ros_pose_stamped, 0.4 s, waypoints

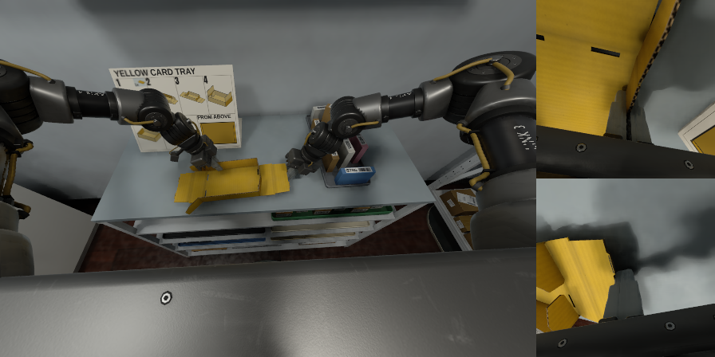R 476 -100 23, -1 42 -91, 2 -91 -42, 0. L 528 163 26, 1 -36 -93, 100 2 0, 2. Base. Head -3 58. Camera 119 -4 584, 53 -3 -85, -5 -100 0
right_pose: {position: {x: 0.4759, y: -0.0996, z: 0.0228}, orientation: {x: -0.976, y: -0.008, z: 0.002, w: 0.216}}
right_gripper: {position: 0.0000}
left_pose: {position: {x: 0.5279, y: 0.1633, z: 0.0263}, orientation: {x: 0.687, y: 0.703, z: -0.129, w: 0.130}}
left_gripper: {position: 0.0021}
base: {forward: 0.0000, left: 0.0000, turn_left: 0.000}
head: {pan: -0.052, tilt: 1.014}

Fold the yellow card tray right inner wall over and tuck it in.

right_pose: {position: {x: 0.4762, y: -0.0973, z: 0.0227}, orientation: {x: -0.976, y: -0.009, z: 0.002, w: 0.217}}
left_pose: {position: {x: 0.5279, y: 0.1620, z: 0.0212}, orientation: {x: 0.691, y: 0.707, z: -0.106, w: 0.108}}
left_gripper: {position: 0.0003}
base: {forward: -0.0001, left: 0.0000, turn_left: 0.000}
